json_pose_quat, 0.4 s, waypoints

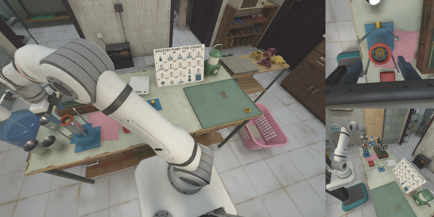R 451 495 297, 0 0 -100, 100 -4 0, 75. Base. Camera -7 129 801, 56 -17 -81, -30 -96 0
{"arm": {"position": [0.451, 0.495, 0.297], "rotation": [0.001, -0.721, -0.693, 0.000], "gripper": 0.075}, "base": [0.000, 0.000, 0.000]}

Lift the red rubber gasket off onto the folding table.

{"arm": {"position": [0.451, 0.495, 0.255]}}
